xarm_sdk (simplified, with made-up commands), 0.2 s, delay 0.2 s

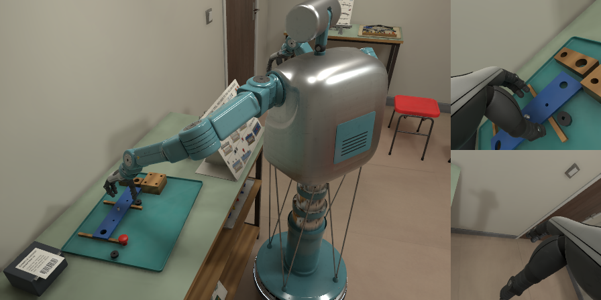R 515 -181 243, 0 0 -100, 100 0 0, 96, tips 15 -12 123, 21 106 124, 4 106 125. L 233 713 73, 0 -1 -100, -74 -67 0, 68, tips 15 -5 124, 24 -88 125, 6 -88 125. Base. Camera -771 836 898, 72 -40 -57, -50 -86 -3
right.set_servo_cartesian([515.2, -180.8, 242.5, 179.8, -0.2, 90.0])
right.set_gripper_position(850)
right.move_thumb(15.1, -11.9, 123.1)
right.move_index(21.2, 105.6, 124.3)
right.move_middle(4.1, 106.2, 125.3)
left.set_servo_cartesian([232.6, 713.2, 73.3, 179.7, -0.3, -47.6])
left.set_gripper_position(599)
left.move_thumb(15.0, -5.2, 124.1)
left.move_index(24.0, -88.1, 125.4)
left.move_middle(6.1, -87.7, 125.4)
base.move(0.0, 0.0, 0.0)

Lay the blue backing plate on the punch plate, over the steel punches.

right.set_servo_cartesian([515.3, -180.8, 242.0, 179.8, -0.2, 90.0])
left.set_servo_cartesian([215.8, 743.1, 65.3, 179.9, 0.2, -43.6])
left.set_gripper_position(605)
left.move_thumb(14.9, -5.0, 123.8)
left.move_index(23.9, -88.7, 125.2)
left.move_middle(6.1, -87.9, 125.4)
